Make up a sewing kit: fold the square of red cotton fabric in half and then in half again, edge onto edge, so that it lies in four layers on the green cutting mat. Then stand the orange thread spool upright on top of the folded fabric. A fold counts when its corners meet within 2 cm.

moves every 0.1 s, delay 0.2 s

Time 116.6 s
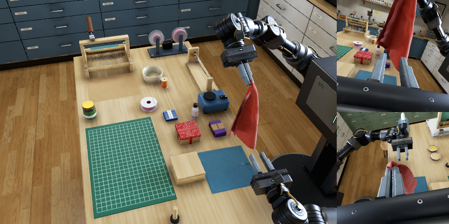C543 R566660445531553421407500464001e599662540 L572703407477497597597500524026e661712357

hold
hold
hold
hold
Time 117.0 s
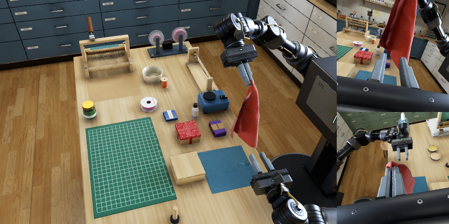C543 R566660445531553421407500464001e599662540 L572703407477497597597500524026e661712357

hold
hold
hold
hold
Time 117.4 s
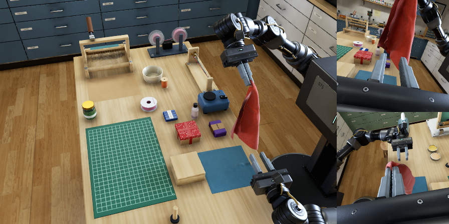C543 R566660445531553421407500464001e599662540 L572703407477497597597500524026e661712357

hold
hold
hold
hold
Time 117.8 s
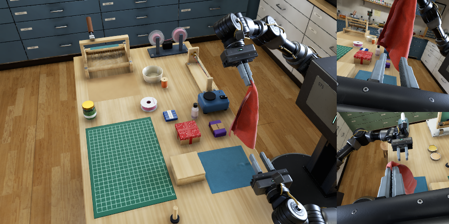C543 R566660445531553421407500464001e599662540 L572703407477497597597500524026e661712357

hold
hold
hold
hold
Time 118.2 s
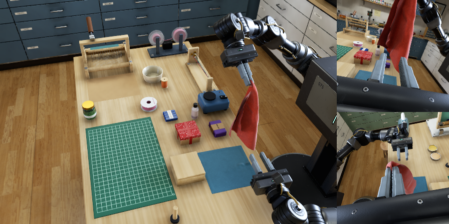C543 R566660445531553421407500464001e599662540 L572703407477497597597500524026e661712357

hold
hold
hold
hold
